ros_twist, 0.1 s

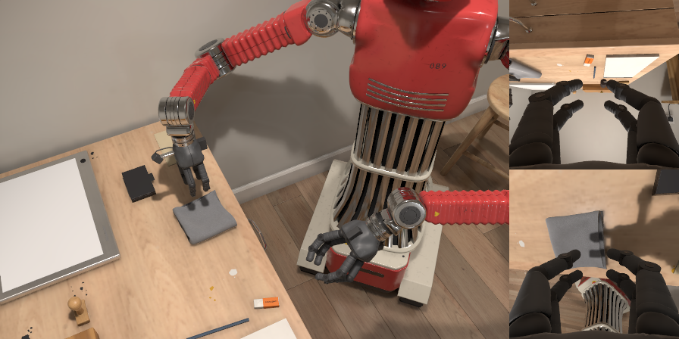R 478 -473 717, 13 13 -98, -69 -70 -18, 38, tips 18 -27 147, 18 27 147, -18 27 146, -18 -27 146. L 632 -81 750, 53 -62 -57, 76 64 1, 34, tips 19 25 146, 18 -25 147, -18 -25 147, -18 25 147. Camera 1215 30 1793, -59 -26 -76, -35 93 -4

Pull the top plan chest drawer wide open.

right_twist: {linear: {x: 0.000, y: 0.000, z: 0.000}, angular: {x: 0.00, y: 0.00, z: 0.00}}
right_gripper: {position: 0.038}
right_thumb: {thumb_x: 0.000, thumb_y: 0.000, thumb_z: 0.000}
right_index: {index_x: 0.000, index_y: 0.000, index_z: 0.000}
right_middle: {middle_x: 0.000, middle_y: 0.000, middle_z: 0.000}
right_ring: {ring_x: 0.000, ring_y: 0.000, ring_z: 0.000}
left_twist: {linear: {x: -0.009, y: -0.006, z: -0.004}, angular: {x: 0.03, y: -0.05, z: -0.04}}
left_gripper: {position: 0.034}
left_thumb: {thumb_x: 0.000, thumb_y: 0.000, thumb_z: 0.000}
left_index: {index_x: 0.000, index_y: 0.000, index_z: 0.000}
left_middle: {middle_x: 0.000, middle_y: 0.000, middle_z: 0.000}
left_ring: {ring_x: 0.000, ring_y: 0.000, ring_z: 0.000}
